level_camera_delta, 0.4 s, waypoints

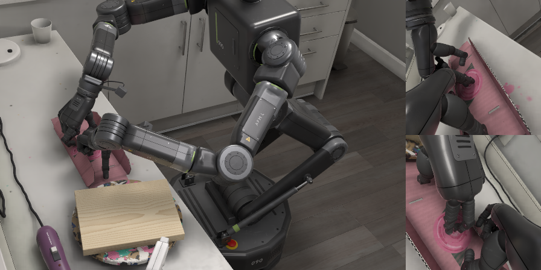R -248 997 1158, 3 100 6, -59 7 -81, 28, tips 16 17 107, 16 76 107, 6 43 75, -10 40 66, -22 39 59. L -188 1003 1085, -8 100 1, 48 5 -87, 96, tips 14 15 120, 24 -102 126, 6 -104 125, -10 -40 67, -21 -39 60. Base. Camera 1775, 6 63 77, 99 -10 0

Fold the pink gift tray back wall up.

R497481499501500500511t499491512i499509516m500501500r500500500l500500501 L504514498497500496493t500498501i500493497m502511502r500500500l500500500 B500500500
